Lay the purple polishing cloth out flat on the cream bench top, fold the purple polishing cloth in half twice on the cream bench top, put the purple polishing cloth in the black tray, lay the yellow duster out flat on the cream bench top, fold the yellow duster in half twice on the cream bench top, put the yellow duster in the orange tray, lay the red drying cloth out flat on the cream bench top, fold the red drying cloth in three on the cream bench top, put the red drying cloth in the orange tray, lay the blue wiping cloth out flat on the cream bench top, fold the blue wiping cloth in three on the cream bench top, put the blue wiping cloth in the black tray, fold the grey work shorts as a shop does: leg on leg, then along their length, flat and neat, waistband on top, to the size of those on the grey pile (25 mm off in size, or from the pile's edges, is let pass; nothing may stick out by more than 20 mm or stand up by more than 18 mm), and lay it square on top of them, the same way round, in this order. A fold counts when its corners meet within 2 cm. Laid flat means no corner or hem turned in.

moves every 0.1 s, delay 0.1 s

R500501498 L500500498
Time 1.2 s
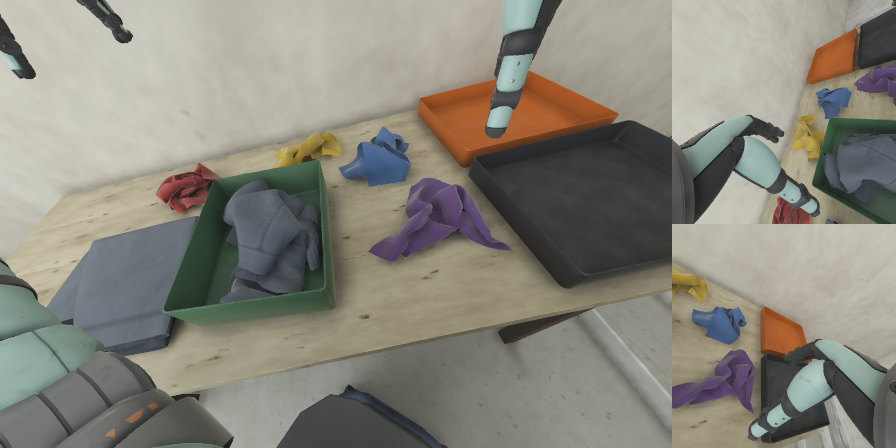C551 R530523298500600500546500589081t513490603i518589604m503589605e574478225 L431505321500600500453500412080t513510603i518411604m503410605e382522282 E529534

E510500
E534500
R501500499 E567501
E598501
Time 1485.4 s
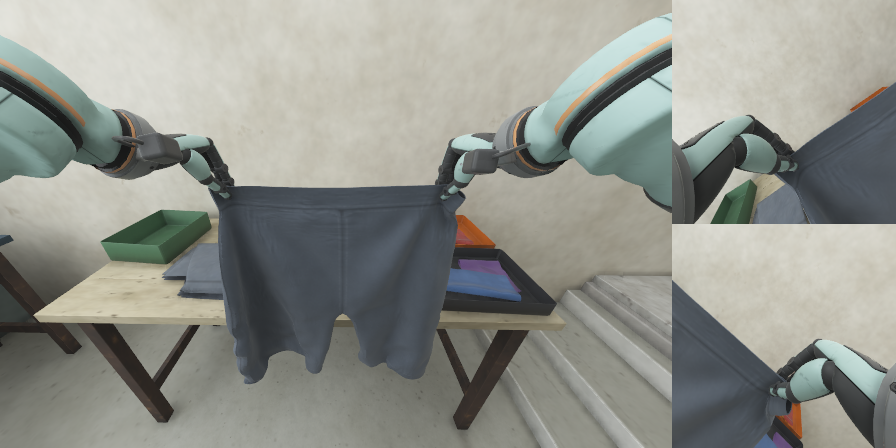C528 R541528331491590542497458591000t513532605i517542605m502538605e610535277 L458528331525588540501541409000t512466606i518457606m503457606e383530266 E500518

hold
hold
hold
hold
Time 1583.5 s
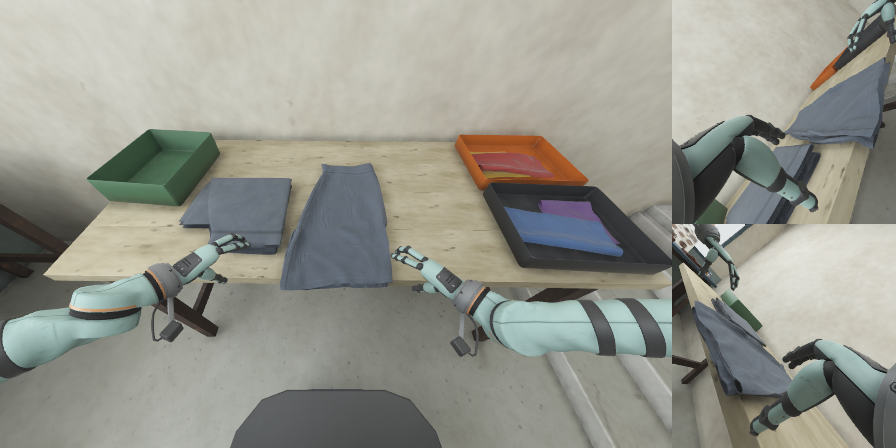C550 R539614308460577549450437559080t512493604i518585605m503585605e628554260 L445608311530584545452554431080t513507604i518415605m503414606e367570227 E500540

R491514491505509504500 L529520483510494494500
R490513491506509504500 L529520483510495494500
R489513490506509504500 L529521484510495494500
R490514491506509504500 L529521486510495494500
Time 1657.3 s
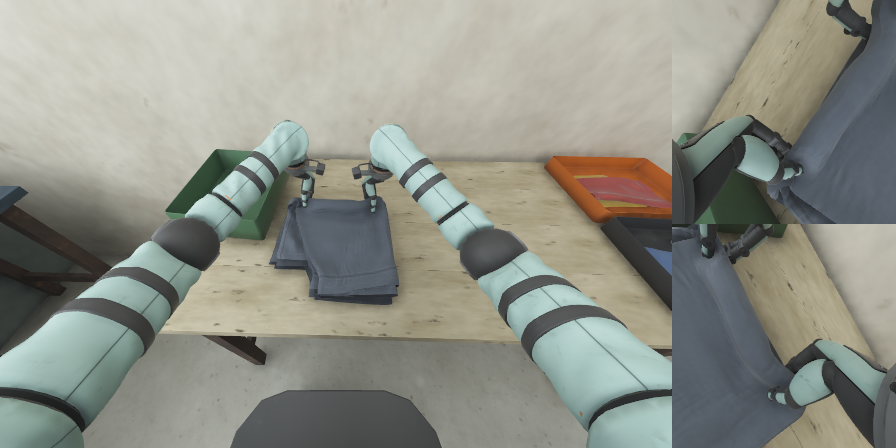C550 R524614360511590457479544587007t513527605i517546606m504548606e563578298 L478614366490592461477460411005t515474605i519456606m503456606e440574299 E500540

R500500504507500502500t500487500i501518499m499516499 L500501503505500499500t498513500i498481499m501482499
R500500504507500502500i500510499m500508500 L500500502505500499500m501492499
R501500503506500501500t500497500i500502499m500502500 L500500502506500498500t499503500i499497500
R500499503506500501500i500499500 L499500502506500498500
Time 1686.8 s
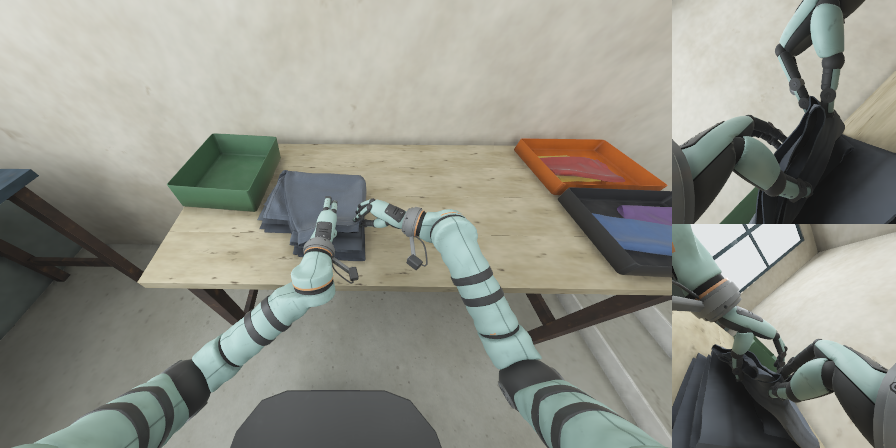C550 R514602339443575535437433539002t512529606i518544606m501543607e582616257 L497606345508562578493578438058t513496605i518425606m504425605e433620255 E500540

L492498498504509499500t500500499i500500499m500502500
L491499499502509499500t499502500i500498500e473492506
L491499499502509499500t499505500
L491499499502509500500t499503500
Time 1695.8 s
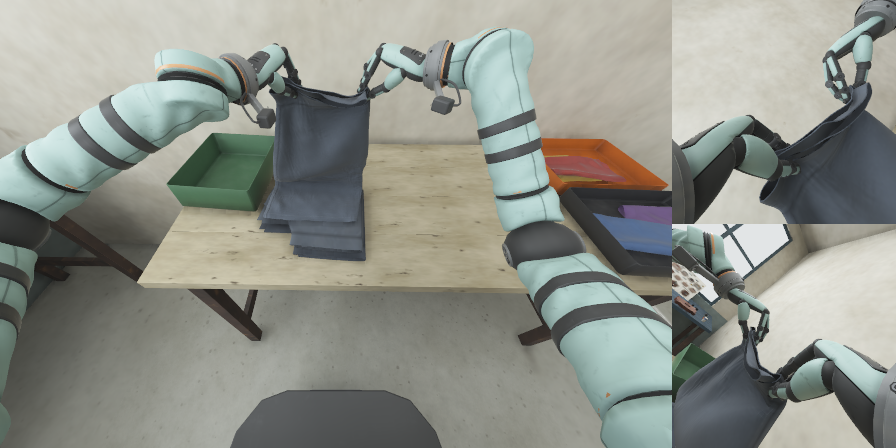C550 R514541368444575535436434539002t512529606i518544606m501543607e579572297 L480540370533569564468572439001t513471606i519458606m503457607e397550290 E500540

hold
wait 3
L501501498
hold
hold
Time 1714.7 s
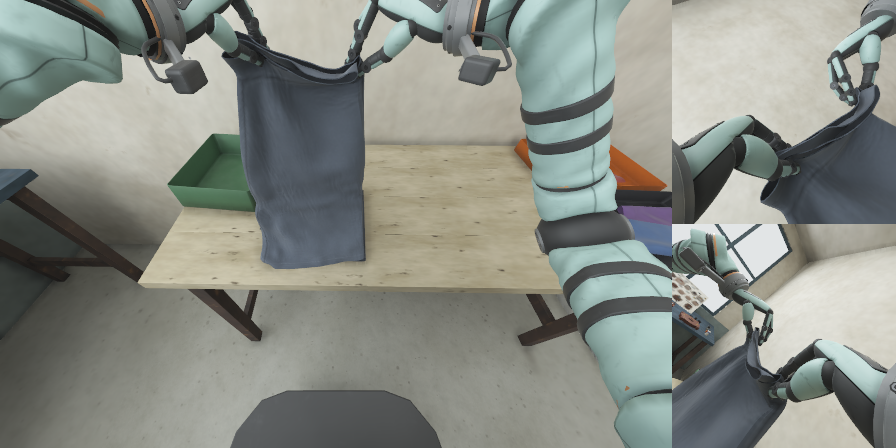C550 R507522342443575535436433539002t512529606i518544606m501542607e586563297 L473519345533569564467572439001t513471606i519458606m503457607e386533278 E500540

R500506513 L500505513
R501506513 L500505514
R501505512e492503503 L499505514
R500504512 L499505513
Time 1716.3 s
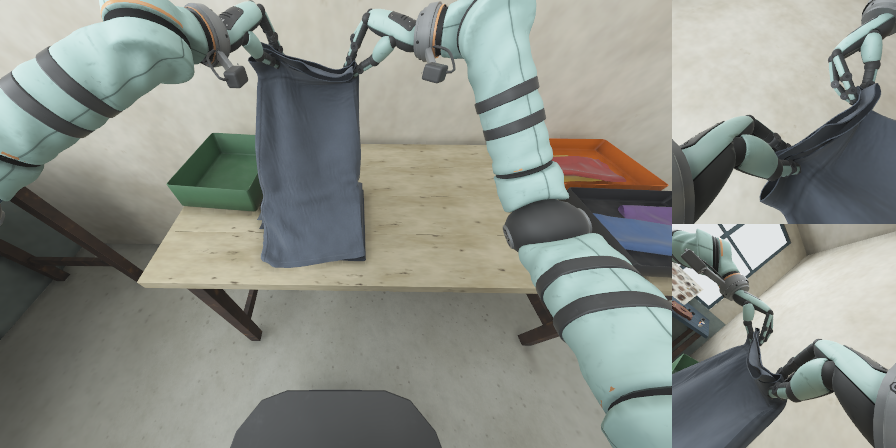C550 R507531368443575535436433539002t512529606i518544606m501542607e576564300 L473528372534570564467572439001t513471606i519458606m503457607e395541288 E500540

R501502510 L500503510
R501502506 L500503506
R500501502 L500501502
hold
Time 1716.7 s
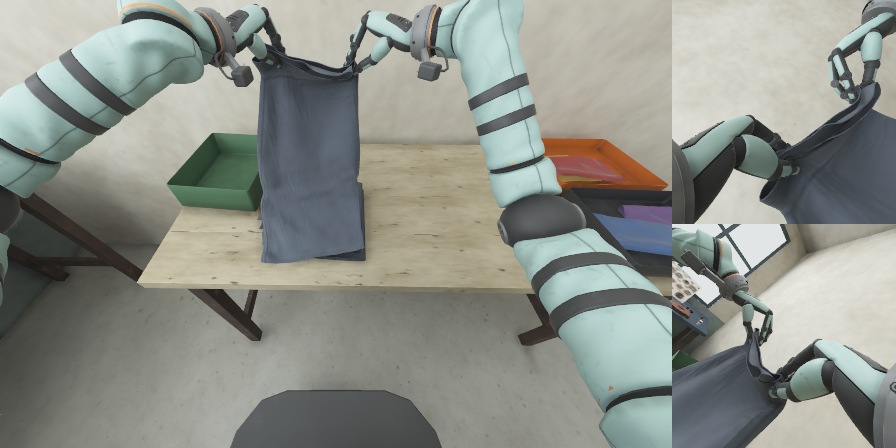C550 R507532372443575535436433539002t512529606i518544606m501542607e574562301 L473529377534569564467572439001t513471606i519458606m503457607e397541289 E500540

hold
hold
hold
hold
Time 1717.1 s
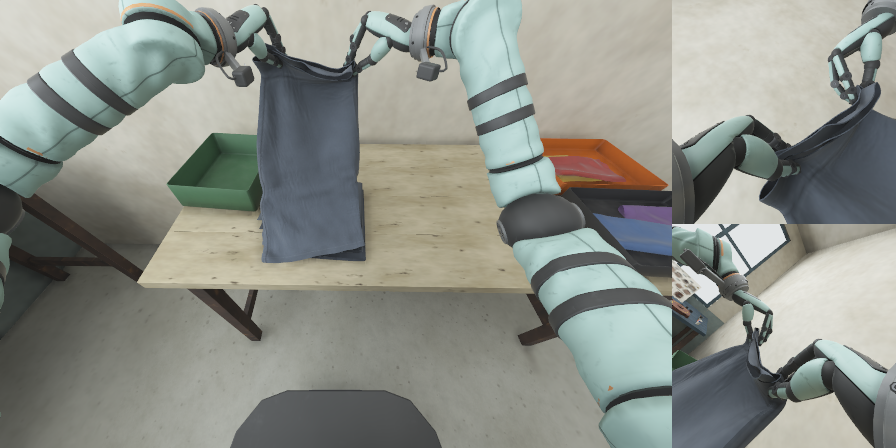C550 R507532373443575535436433539002t512529606i518544606m501542607e573562301 L473529377533569564468572439001t513471606i519458606m503457607e398541290 E500540

hold
hold
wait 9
R500499496 L500498497
R499496493 L499495494
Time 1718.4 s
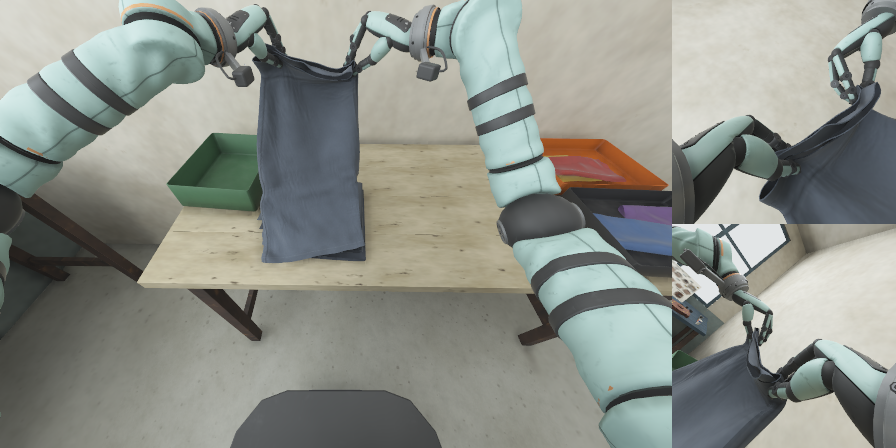C550 R507532373443575535436433539002t512529606i518544606m501542607e573562301 L473529377533569564468572439001t513471606i519458606m503457607e398541289 E500540

R499493490 L499491490
R498490487 L498489488
R497489485 L498489487
R497489485 L498488487
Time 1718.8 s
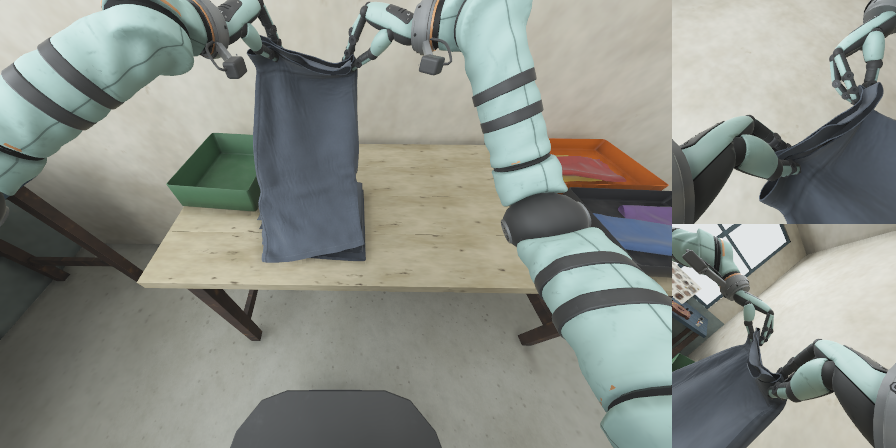C550 R506528368444575535436433539002t512529606i518544606m501542607e575562301 L472525373533569564468572439001t513471606i519458606m503457607e396539288 E500540

R498489486 L498488488
R498489487 L499488488
R498490487 L499489488
R498490486e499496501 L499489489
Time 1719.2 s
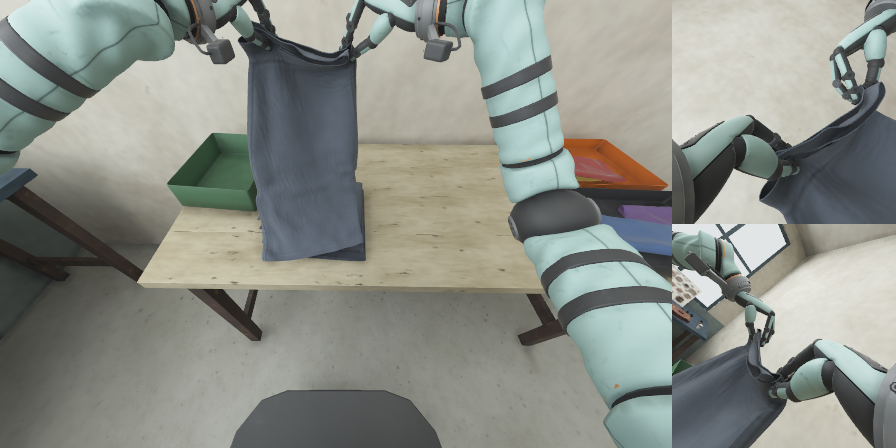C550 R505523363443575535436433539001t512529606i518544606m501542607e576560301 L472520368533569564468572439001t513471606i519458606m503457607e394536286 E500540

R499489486 L498489489
R499488486 L498489488
R498488486 L498489487e497489495
R497489486 L498488487
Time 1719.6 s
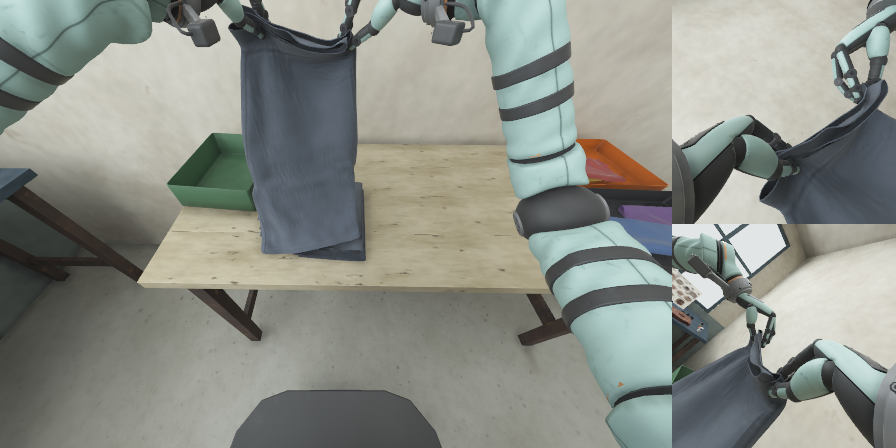C550 R504518357444575535436433539001t512529606i518544606m501542607e577558301 L471515364533569564468572439001t513471606i519458606m503457607e392533284 E500540

R496490486 L497489487
R496490486 L496490486
R495491485 L495492485
R495491485 L495492484
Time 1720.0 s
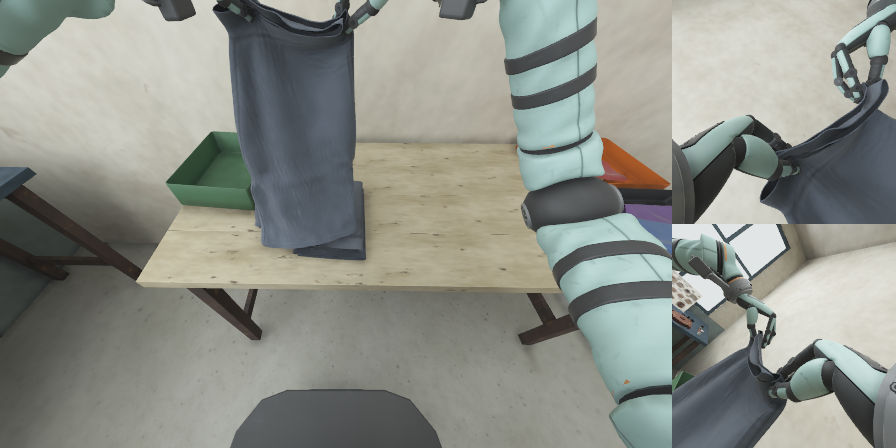C551 R502513351444575535436433539001t512529606i518544606m501542607e578554301 L469510358533569564468572439001t513471606i519458606m503457607e390529281 E500540

R495492485 L495491484
R495492485 L495490485
R495492485 L495491485
R494492485 L496492485
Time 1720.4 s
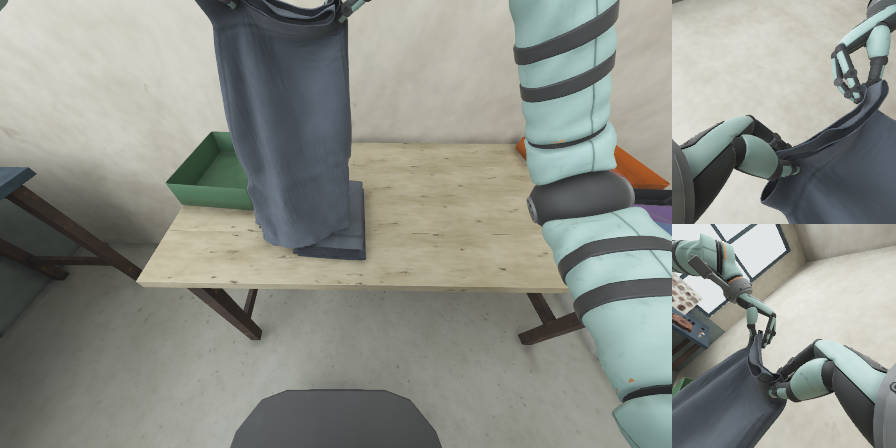C550 R499509345444575535436433539001t512529606i518544606m501542607e578551302 L467505352533569564468572439001t513471606i519458606m503457607e387526277 E500540

R494492485 L495491486
R494492485 L495491486
R495492485 L495491485
R495493485 L496492484
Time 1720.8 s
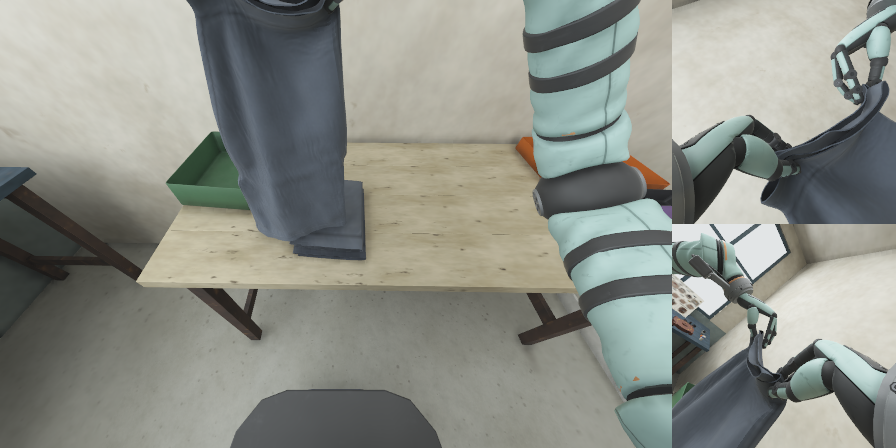C550 R497505339444575535436433539001t512529606i518544606m501542607e578548302 L464502346533569564468572439001t513471606i519458606m503457607e385524273 E500540

R495496485 L495495484
R495499484 L494499484
R495500483 L494500483
R496500483e498499499 L494500483
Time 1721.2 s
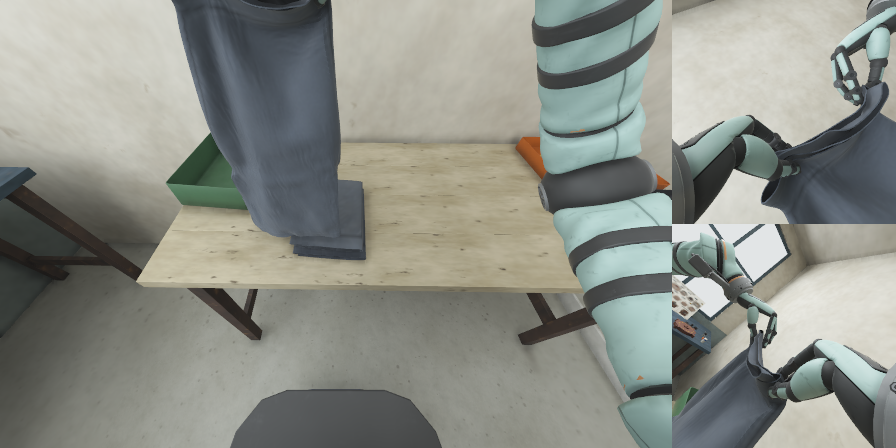C550 R494504333444575535436433539001t513529606i518544606m501542607e578545302 L462500339533569564468572439001t513471606i519458606m503457607e382523268 E500540

R497500486 L495500485
R497501489 L497500489
R499502494 L499501494
hold
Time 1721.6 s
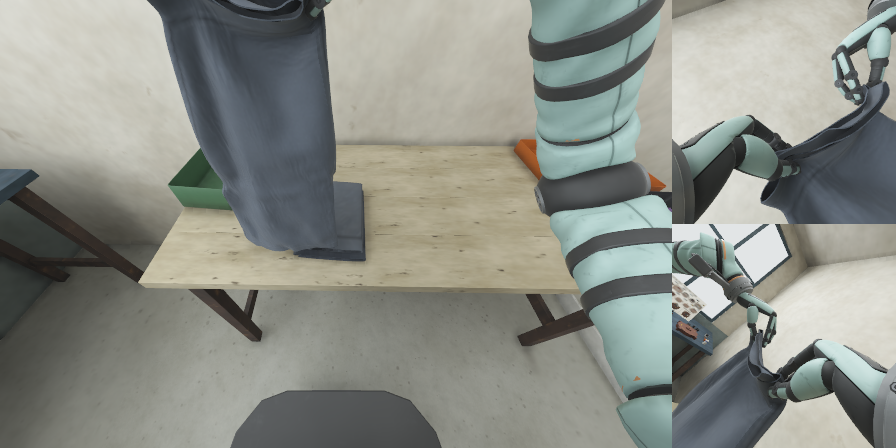C550 R492505329443575535436433539001t513529606i518544606m501542607e578546302 L460501335533569564468572439001t513471606i519458606m503457607e379523263 E500540

hold
hold
hold
hold
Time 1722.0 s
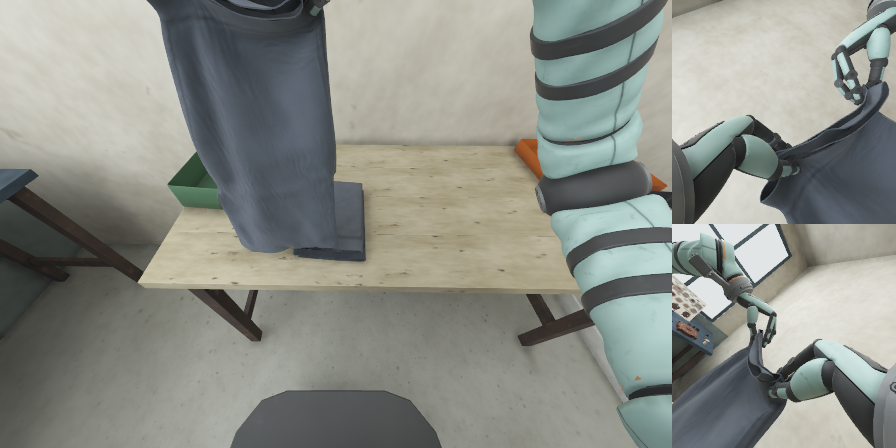C550 R493505328443575535436433539001t513529606i518544606m501542607e578546302 L460501335533569564468572439001t513471606i519458606m503457607e378522262 E500540

hold
R501500498
hold
hold
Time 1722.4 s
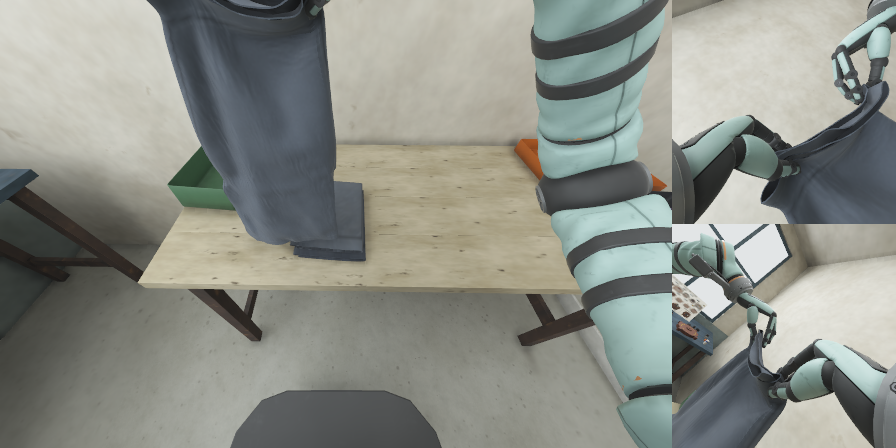C550 R493505328443575535436433539001t513529606i518544606m501542607e578546302 L460501335533569564468572439001t513471606i519458606m503457607e379522262 E500540

hold
R501503497 L501503498
R501507497 L501507498
R500511497 L500511497
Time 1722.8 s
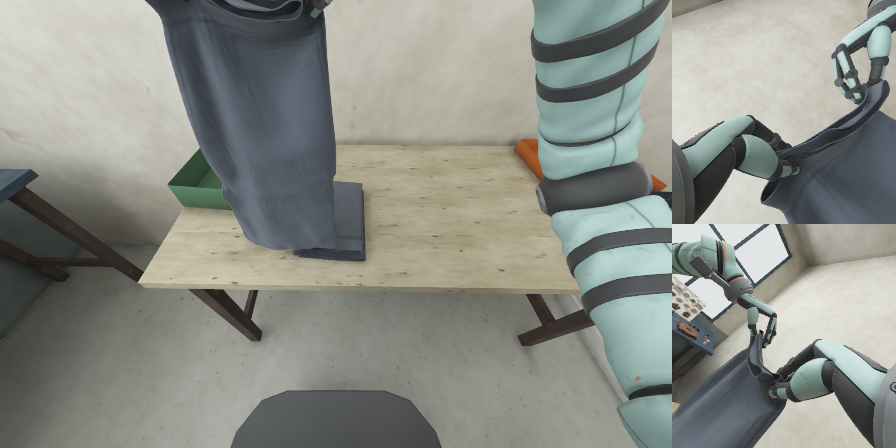C550 R493506328443575535436433539001t513529606i518544606m501542607e578546302 L460502335533569564468572439001t513471606i519458606m503457607e378523262 E500540

R500513497 L500513497
R500513499 L501513500
R501512503500500499500 L502512504
R503511507 L503511507500500501500
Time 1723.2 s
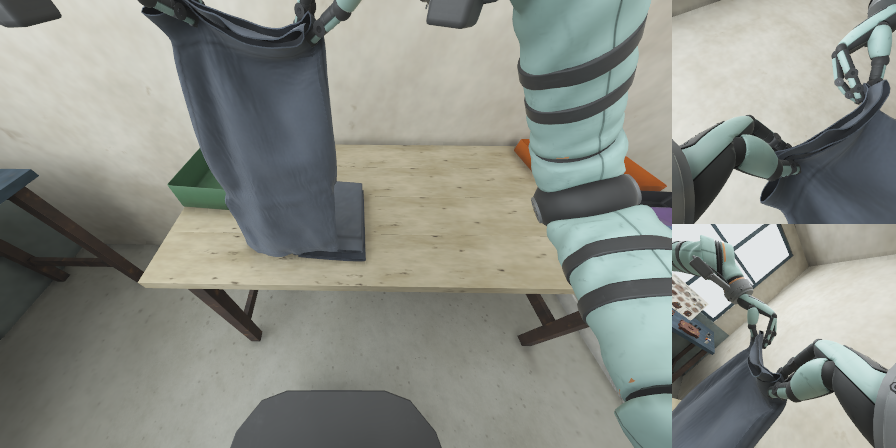C550 R492511328444575535436433539001t513529606i518544606m501542607e579550302 L460507335534569564468572439001t513471606i519458606m503457607e377524261 E500540

R504510510 L504510510
R504508511 L504509511
R503508511 L504508510
R503509511 L503508510
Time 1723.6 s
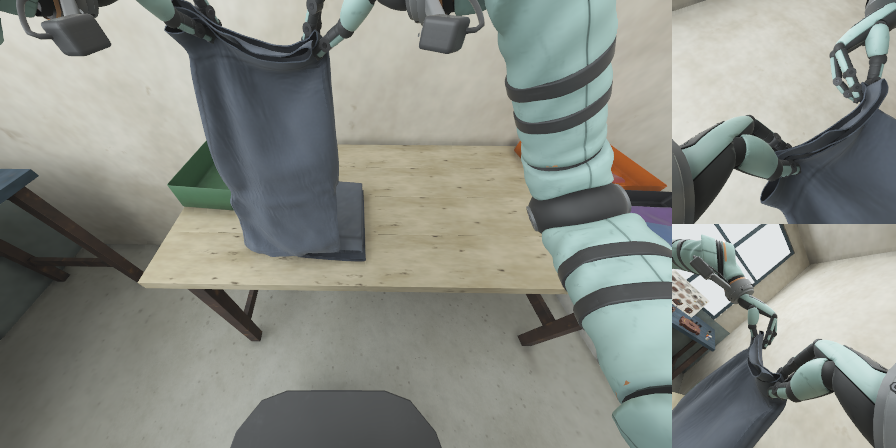C550 R494515333444575535436434539001t513529606i518544606m501542607e580554301 L461512340533570564467572439001t513471606i519458606m503457607e378527264 E500540

R503509510 L503508511
R504508511 L503507511
R505506511e496508500 L504506512
R505505512 L505505512
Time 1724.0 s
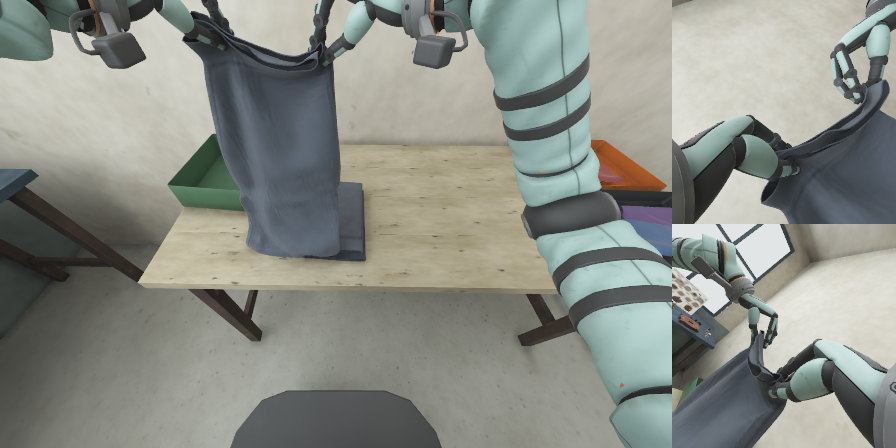C550 R495519339444575535436434539001t513529606i518544606m501542607e580557301 L462515346533570564467572439001t513471606i519458606m503457607e380529268 E500540

R504506512 L505505512
R505506512 L504505512
R505505512501501500500 L504505512
R505505512 L504505512
